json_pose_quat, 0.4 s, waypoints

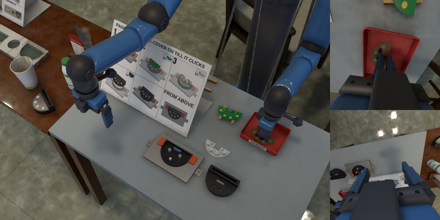R 723 -233 1041, 0 0 -100, 0 -100 0, 94. L 350 213 823, 0 0 -100, -100 2 0, 12. Camera 1107 329 1995, -45 -34 -83, -57 82 -3
{"right": {"position": [0.723, -0.233, 1.041], "rotation": [0.000, 1.000, 0.000, 0.000], "gripper": 0.094}, "left": {"position": [0.350, 0.213, 0.823], "rotation": [0.002, 0.701, -0.713, 0.000], "gripper": 0.012}}

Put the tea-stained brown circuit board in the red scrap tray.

{"left": {"position": [0.351, 0.212, 0.821], "rotation": [0.002, 0.701, -0.713, 0.001], "gripper": 0.026}}
